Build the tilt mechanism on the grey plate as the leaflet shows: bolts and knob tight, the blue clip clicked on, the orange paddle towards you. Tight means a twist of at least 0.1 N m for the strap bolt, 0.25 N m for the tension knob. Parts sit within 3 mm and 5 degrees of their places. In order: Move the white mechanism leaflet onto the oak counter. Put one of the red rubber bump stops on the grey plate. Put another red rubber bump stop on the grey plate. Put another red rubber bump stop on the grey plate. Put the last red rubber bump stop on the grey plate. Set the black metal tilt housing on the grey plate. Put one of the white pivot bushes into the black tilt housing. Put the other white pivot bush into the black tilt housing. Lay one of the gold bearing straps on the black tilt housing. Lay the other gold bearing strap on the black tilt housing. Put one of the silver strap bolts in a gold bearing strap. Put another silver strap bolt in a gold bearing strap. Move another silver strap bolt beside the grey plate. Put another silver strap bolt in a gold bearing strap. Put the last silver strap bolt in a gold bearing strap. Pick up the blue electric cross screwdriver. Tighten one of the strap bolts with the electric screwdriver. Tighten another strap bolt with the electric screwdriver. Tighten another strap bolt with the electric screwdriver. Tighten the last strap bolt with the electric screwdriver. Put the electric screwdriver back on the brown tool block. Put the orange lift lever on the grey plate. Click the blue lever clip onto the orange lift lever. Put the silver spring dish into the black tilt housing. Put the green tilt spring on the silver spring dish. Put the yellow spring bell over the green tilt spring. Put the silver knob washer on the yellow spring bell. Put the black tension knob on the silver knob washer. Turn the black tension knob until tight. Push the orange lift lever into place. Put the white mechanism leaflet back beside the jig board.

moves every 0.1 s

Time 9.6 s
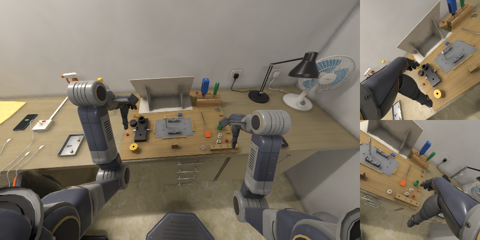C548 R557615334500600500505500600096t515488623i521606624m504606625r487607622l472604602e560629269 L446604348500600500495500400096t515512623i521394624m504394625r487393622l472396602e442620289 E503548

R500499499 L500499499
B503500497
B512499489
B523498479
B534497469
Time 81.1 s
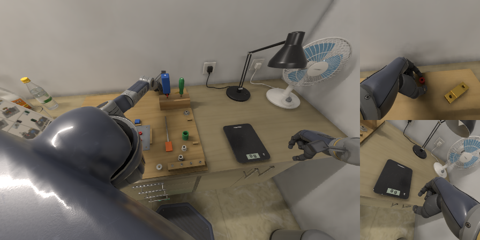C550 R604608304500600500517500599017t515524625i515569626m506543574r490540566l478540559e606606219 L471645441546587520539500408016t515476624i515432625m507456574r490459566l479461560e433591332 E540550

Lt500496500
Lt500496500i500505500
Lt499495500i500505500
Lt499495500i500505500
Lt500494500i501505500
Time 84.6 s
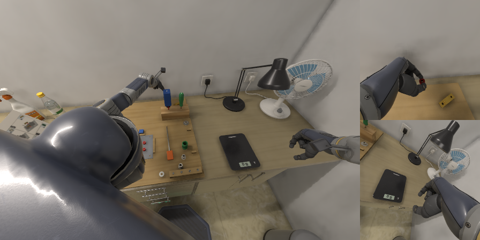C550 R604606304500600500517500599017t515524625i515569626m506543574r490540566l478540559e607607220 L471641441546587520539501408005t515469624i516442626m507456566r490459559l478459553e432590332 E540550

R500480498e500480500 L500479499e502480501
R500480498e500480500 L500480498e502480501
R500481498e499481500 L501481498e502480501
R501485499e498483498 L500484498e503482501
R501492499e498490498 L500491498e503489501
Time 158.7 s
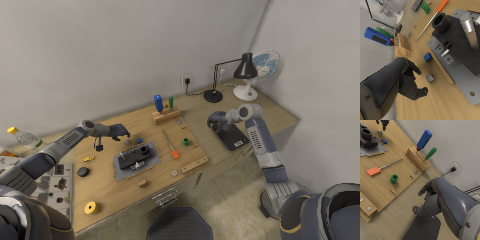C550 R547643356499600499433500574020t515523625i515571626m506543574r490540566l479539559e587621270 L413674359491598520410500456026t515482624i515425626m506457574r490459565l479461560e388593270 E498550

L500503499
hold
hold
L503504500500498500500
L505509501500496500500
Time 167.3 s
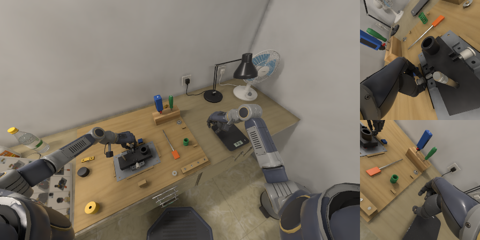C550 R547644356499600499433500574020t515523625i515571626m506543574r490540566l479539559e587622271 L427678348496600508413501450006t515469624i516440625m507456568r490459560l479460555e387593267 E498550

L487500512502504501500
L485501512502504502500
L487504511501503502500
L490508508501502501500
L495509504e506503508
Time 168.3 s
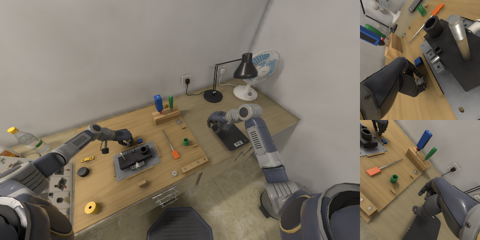C550 R547643356499600499433500574020t515523625i515571626m506543574r490540566l479539559e587621270 L419682355495599511410500456006t515469624i516440625m507456568r490459560l479460555e391596272 E498550

hold
Lt500498500i500502500
Lt501500500i500501500
Lt500501500i500499500
Lt500503500i500497500
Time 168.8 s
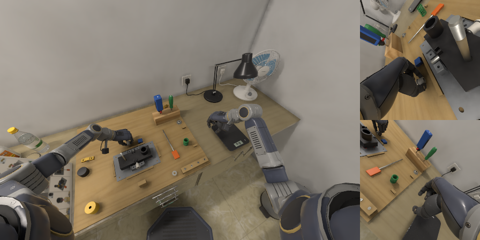C550 R547643356499600499433500574020t515523625i515571626m506543574r490540566l479539559e587621271 L419682355495599511410500456007t515470624i515439626m507456568r490459560l479460555e391596272 E498550

Lt500504500i500496500
Lt500507500i500491500m500500502r500500501l500500501
Lt500505500r500500502l500501502
Lm500500502l500501503
Lm500500502r500500502l500501503
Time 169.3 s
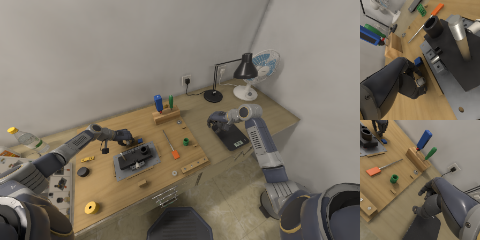C550 R547643356499600499433500574020t515523625i515571626m506543574r490540566l479539559e587621270 L419682355495599511410500456019t515477624i516430626m507456570r490459562l479461557e391596272 E498550

Lm499500504r500500502
Ll500500502
Lr499500502
L500494499m500500501
L500485499r500501501
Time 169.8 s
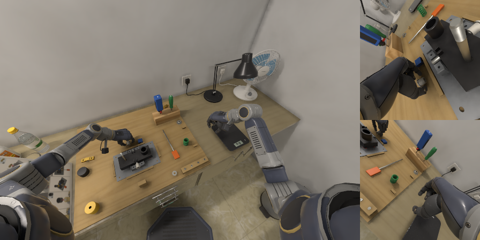C550 R547644356499600499433500574020t515523625i515571626m506543574r490540566l479539559e587621270 L419681355495599511410500456019t515477624i516429626m506457574r490459565l478461560e391596272 E498550

L503476497498500499500r500501501
L506469493495500498500
L512469485493501497500e489480498
L518475478493501497500e489483494
L524484472495500497500e489487489
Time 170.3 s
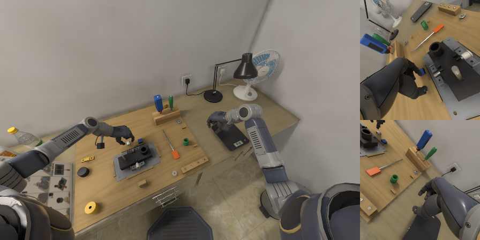C550 R547644356499600499433500574020t515523625i515571626m506543574r490540566l479539559e587621270 L426667347499600501410500456019t515477624i516429626m506457574r490460566l478461560e385587269 E498550

L527493468
L524501472
L515509481
L507513489
L503512496
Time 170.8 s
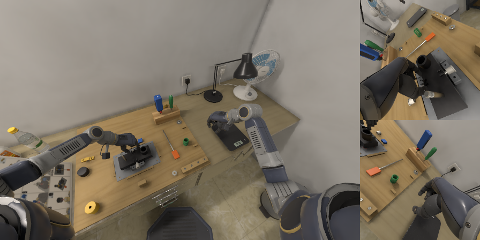C550 R547643356499600499433500574020t515523625i515571626m506543574r490540566l479539559e587621271 L434670337500600500410500456019t515477624i516429626m506457574r490460566l478461560e382587263 E498550

L501508499
L500503499
hold
hold
hold
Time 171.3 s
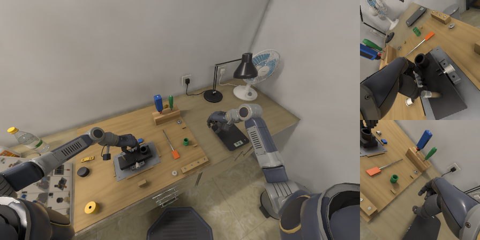C550 R547643356499600499433500574020t515523625i515571626m506543574r490540566l479539559e587621271 L434671337500600500410500456019t515477624i516429626m506457574r490460566l478461560e383588263 E498550

L502500500
L504500501
L504499501
L504500501i499500500
hold
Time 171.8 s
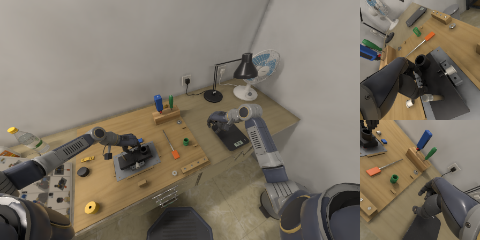C550 R547643356499600499433500574020t515523625i515571626m506543574r490540566l479539559e587621271 L436672338500600500410500456021t515479624i515430626m506457574r490460566l478461560e383588264 E498550

Lt500498500
Lt500497500
hold
Lt500497500
hold
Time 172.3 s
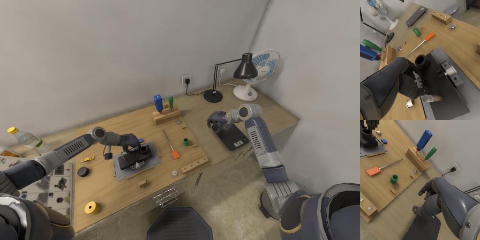C550 R547643356499600499433500574020t515523625i515571626m506543574r490540566l479539559e587621271 L436672338500600500410500456021t515479625i515430626m506457574r490460566l478461560e384589264 E498550

Lt500496499
Li500499499
Lt500495499
L500498499e499496503
L499495499t500497499
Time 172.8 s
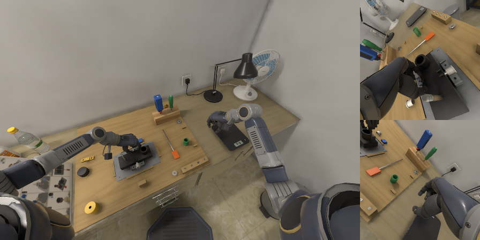C550 R547643356499600499433500574020t515523625i515571626m506543574r490540566l479539559e587621271 L435671337500600500410500456019t515477624i515429625m506457574r490460566l478461560e383588264 E498550

L496491502t501496499i501503500m500500498r500500499l500500498
L491488508m500500497r500500497
L481491517i500503500m500500497l501500497
L472499528m500500497r500500497
L467507533t499503501i499498501m500500502r500500502l500500502e515507526
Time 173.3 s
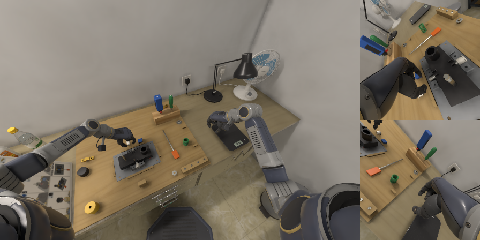C550 R547643356499600499433500574020t515523625i515571626m506543574r490540566l479539559e587621271 L425668347500600500410500456014t516474623i515432625m506457570r490460562l479461557e384587268 E498550

L468512533m500500502r500500502l500500502
L475512527
L485511515t500501500m500500502r500500502l500500501
L493507505
Lr500500501
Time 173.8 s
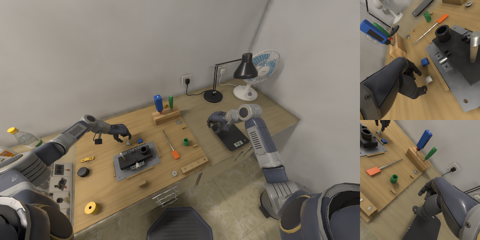C550 R547644356499600499433500574020t515523625i515571626m506543574r490540566l479539559e587622270 L416674357501600500410500456018t515477624i515429626m506457574r490460566l478461559e392592279 E498550

L500500499
hold
hold
L503504500500501501500t500505500i500495499
L505510501
L505513501i500496500
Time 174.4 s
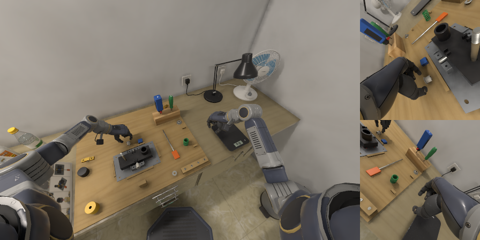C550 R547644356499600499433500574020t515523625i515571626m506543574r490540566l479539559e587622270 L417677357499600500410500457024t515480624i515426625m506457574r490460566l478461560e394593280 E498550

L503512501
L501510500
L501509498
L500505498
hold
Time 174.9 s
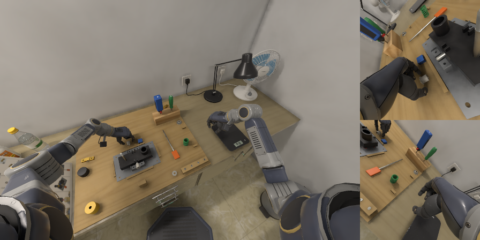C550 R547644356499600499433500574020t515523625i515571626m506543574r490540566l479539559e587622270 L417682358500600500410500457026t515481624i515424626m506457574r490460566l478461560e397596282 E498550

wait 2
Lt500494500i500505500
hold
Li500505500
Lt500496500i500506500
hold
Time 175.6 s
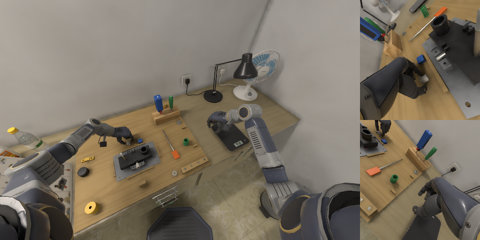C550 R547644356499600499433500574020t515523625i515571626m506543574r490540566l479539559e587622270 L417682358499600500410500457017t515475624i515430626m506457574r490460566l478461560e397596282 E498550

Lt500497500i500506500
Lt500497500i500506500
Lt500497500i500506500
Lt500496500i500506500
Lt500498500i500504499
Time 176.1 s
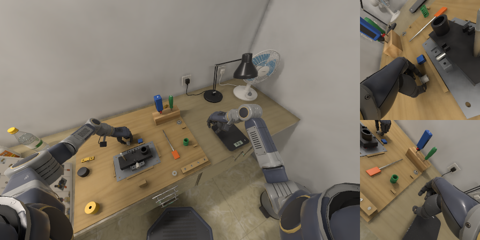C550 R547644356499600499433500574020t515523625i515571626m506543574r490540566l479539559e587622270 L417682358499600500410500457010t515472624i515437626m506457574r490460566l478461560e397596282 E498550

Lt501496499i501505498m500500498r500499498l501500498
Lm500500497r500500497
Lm500500497r500500497l501500497
L501498499t500496499i500503499m500500497r500500497
L501496499
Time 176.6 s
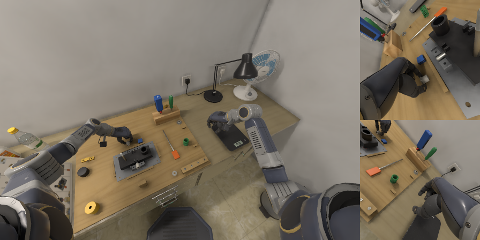C550 R547644356499600499433500574020t515523625i515571626m506543574r490540566l479539559e587622270 L417682358499600500410500457010t515473624i516438625m506457571r490460563l479461557e397596282 E498550

L501492498m500500498r500499498l500499499
L505487495498500499500e493491500
L510481491496500498500
L515484487494500497500
L519495483493500496500
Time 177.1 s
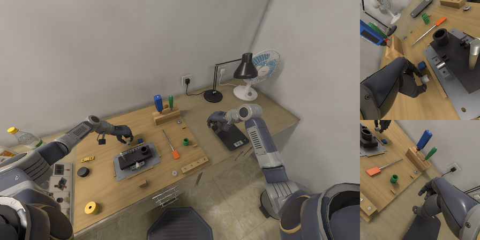C550 R547643356499600499433500574020t515523625i515571626m506543574r490540566l479539559e587621270 L421676354502600495410500457010t515472624i515438625m506457569r490459561l479460555e393592280 E498550

L518504484494500497500
L512507489496499498500
L506506494
L502503498499500500500
hold
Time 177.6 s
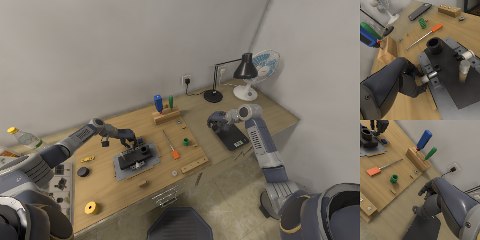C550 R547644356499600499433500574020t515523625i515571626m506543574r490540566l479539559e587621270 L427678349505599488410499457010t515472624i515438625m506457569r490459561l479460555e394594279 E498550

hold
hold
L501499499499501499500
L501499499497503498500
L501500498495504498500
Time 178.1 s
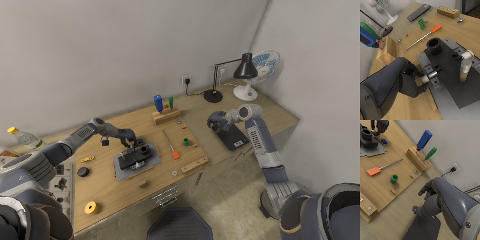C550 R547643356499600499433500574020t515523625i515571626m506543574r490540566l479539559e587621271 L427678350506599486409500459010t515472624i515438625m506457569r490459561l479460555e395594281 E498550

L501499498494504498500
L501499499494504497500
L501499499494504497500
L502499498495503498500
L502499497496503499500
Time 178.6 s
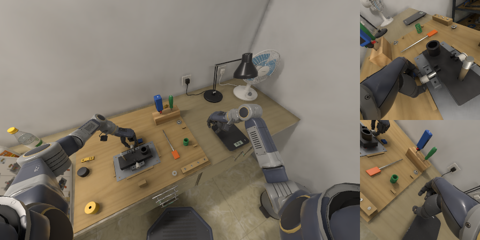C550 R547644356499600499433500574020t515523625i515571626m506543574r490540566l479539559e587621270 L428678349510596475406500465010t515472624i515438625m506457569r490459561l479460555e402594288 E498550

L503499494497502499500
L504499492
L503499491
L502499493i501504499m500500499l500500499
L502499496
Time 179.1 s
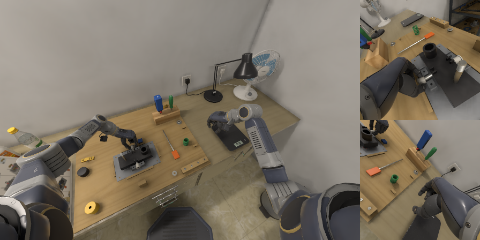C550 R547643356499600499433500574020t515523625i515571626m506543574r490540566l479539559e587622270 L429678346510595472406500467007t515470624i516439625m506457569r490459561l479460555e401594287 E498550

hold
hold
hold
Lt500499500i500501500
Lt500499500i499500500
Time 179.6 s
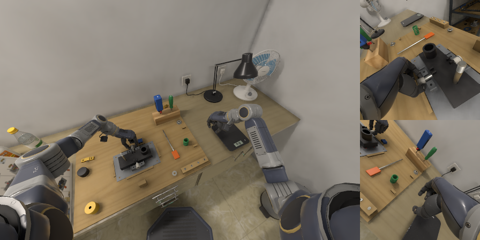C550 R547644356499600499433500574020t515523625i515571626m506543574r490540566l479539559e587621270 L429678346510595472406500467007t515470624i516440625m506457568r490459561l478460555e401594287 E498550

Lt500501500i500499500
Lt500503500i500497500
Lt500505500i500496500
Lt500506500i500491500m500500502r500500501l500500501
Lt500503500i499490500r500500502l500500502
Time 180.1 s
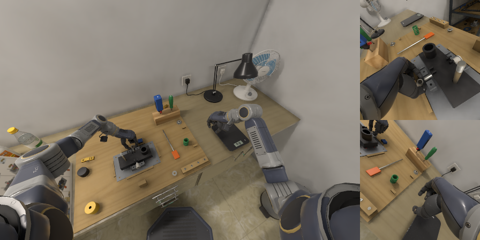C550 R547644356499600499433500574020t515523625i515571626m506543574r490540566l479539559e587621270 L429678346510595472406500467013t515475624i516437624m506457569r490459561l478460555e401594287 E498550

Lt500502500i499489501m500500504r500501503
Li499490501m500501503r500501503l500500502
Li500493501m500500502r500500502
L501500500i500493501m500500502r500500502l500500502
L499500503
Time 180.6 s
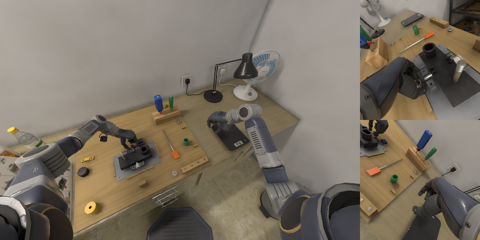C550 R547643356499600499433500574020t515523625i515571626m506543574r490540566l479539559e587621270 L429678346510595472406500467020t514477624i515426625m507457573r490460565l478460558e401594287 E498550

L497499506m500499502
L494499506i500502500l501501501
L492499502i500505500
L490499497i500505500
L492499493
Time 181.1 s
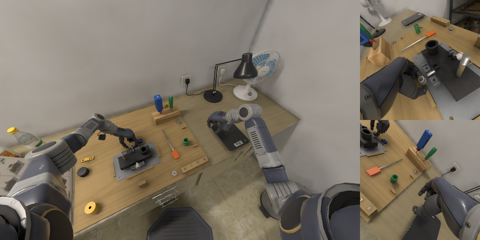C550 R547644356499600499433500574020t515523625i515571626m506543574r490540566l479539559e587621270 L425678348510595472406500467020t514477624i515428626m507456575r490460566l479461559e404594290 E498550

L497499491
L502499492e493497495
L503499493
L502499495
L501499497
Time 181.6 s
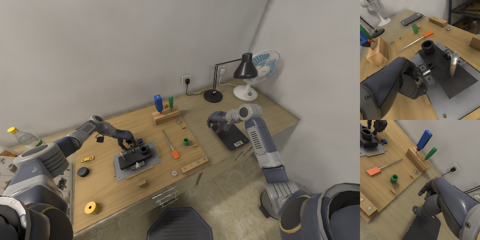C550 R547643356499600499433500574020t515523625i515571626m506543574r490540566l479539559e587621270 L425678345510595472406500467020t514477624i515429626m507456575r490460566l479461559e400594287 E498550

hold
hold
R500487499 L501494499
R500475499 L501488500
R501470499 L499480501499497499500
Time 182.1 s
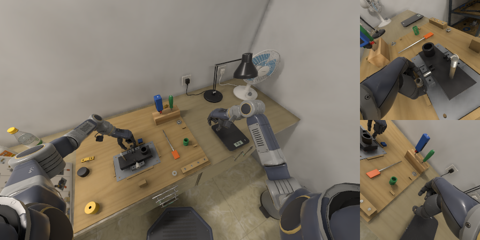C550 R547637356499600499433500574020t515523625i515571626m506543574r490540566l479539559e588620272 L425675345510595472406500466020t514477624i515429626m507456575r490460566l479461559e399593286 E498550

R501473499 L499473501496494498500
R500483499 L498469501493491496500
L497467502492488495500e491487499
L496466503491486495500
L496465503490485495500
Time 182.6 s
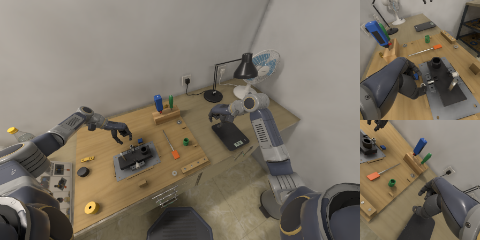C550 R547631356499600499433500574020t515523625i515571626m506543574r490540566l479539559e590617276 L424657346524589462415501447020t514477624i515429626m507456575r490460566l479461559e393586284 E498550

L496465502490485494500
L497466502491486493500
L496466502492486492500e492491493
L497466502493486492500e490488492
L496467502493486492500
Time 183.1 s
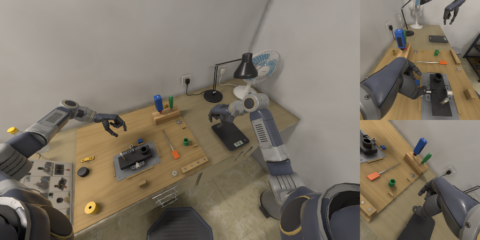C550 R547631356499600499433500574020t515523625i515571626m506543574r490540566l479539559e590617276 L423639348546578459432501426020t514477624i515429626m507456575r490460566l479461559e387581279 E498550

L496469501493487492500
L497475500494489494500
L499483500496493496500
L500491500498496498500
hold
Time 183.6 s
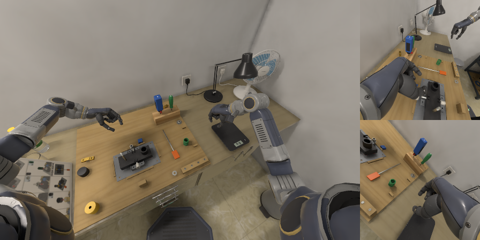C550 R547631356499600499433500574020t515523625i515571626m506543574r490540566l479539559e590617276 L422629349559571461444500417020t514477624i515429626m507456575r490460566l479461559e384578274 E498550

L501499499500500500500
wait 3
R501499498
R502499498
hold
hold
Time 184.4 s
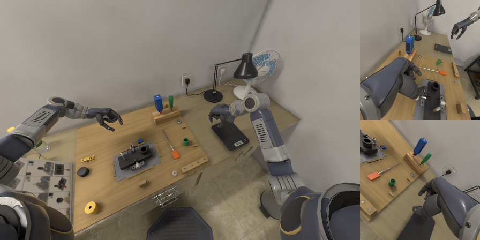C550 R547631356499600499433500574020t515523625i515571626m506543574r490540566l479539559e590617276 L422629349559571460444500417020t514477624i515429626m507456575r490460566l479461559e384578274 E498550

hold
R500501499 L500501499
R500506499e502504501 L500505498e501504502
R501512499e502511502 L501512498e500511502
R501518499e501518502 L501518499e501519502
R501523500e499522500 L501522500e502523503
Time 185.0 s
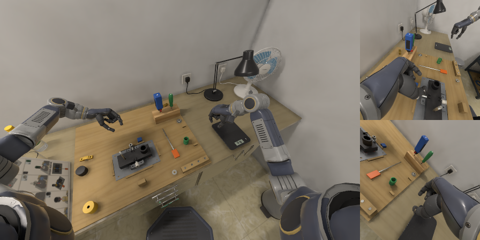C550 R547631356499600499433500574020t515523625i515571626m506543574r490540566l479539559e590617276 L422629349559571460444500417020t514477624i515429626m507456575r490460566l479461559e384578274 E498550

R501526499e498523499 L501525499e503525503
R500523499e499521500 L501523499e502523502
R500520499e500520501 L500520499e501521502
R501519499e500520501 L500519498e501520502
R501520499e500520501 L501520498e501520502
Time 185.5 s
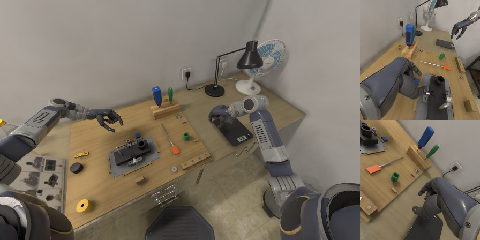C550 R547633356499600499433500574020t515523625i515571626m506543574r490540566l479539559e590618275 L422630349559571460444500417020t514477624i515429626m507456575r490460566l479461559e384579274 E498550

R501520499e500520501 L501520499e501521502
R501519499e500520502 L501519499e501521502
R501520499e500520501 L501519499e501521502
R500520499e500520501 L500520499e501521502
R500520499e500520501 L500520499e501521502
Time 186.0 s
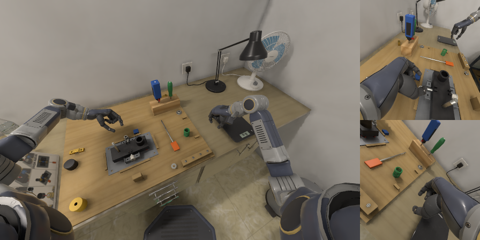C550 R547633356499600499433500574020t515523625i515571626m506543574r490540566l479539559e590618275 L422631349559571460444500417020t514477624i515429626m507456575r490460566l479461559e384579274 E498550

R500519499e500519502 L501519499e501520502
R501517499e501518502 L501517499e500519502
R501512499e502516504 L501512499e499516501
R501506499e502509503 L500505499
hold
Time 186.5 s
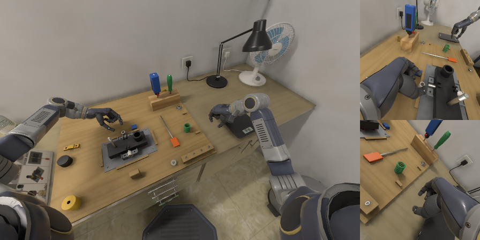C550 R547631356499600499433500574020t515523625i515571626m506543574r490540566l479539559e590617276 L422629349559571460444500417020t514477624i515429626m507456575r490460566l479461559e384578274 E498550

hold
hold
hold
L500505500t501502501i500498500
L500510500
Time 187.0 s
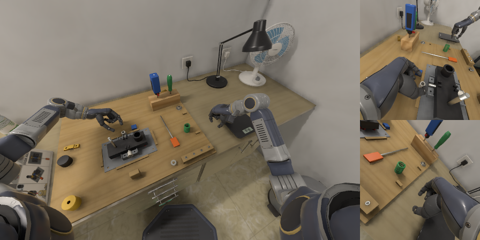C550 R547631356499600499433500574020t515523625i515571626m506543574r490540566l479539559e590617276 L421630349559571460444500417021t515478624i515428626m507456575r490460566l479461559e384578275 E498550

L500514500t500502500i500499500
L500516500
L501513499
L502507498
L502503498
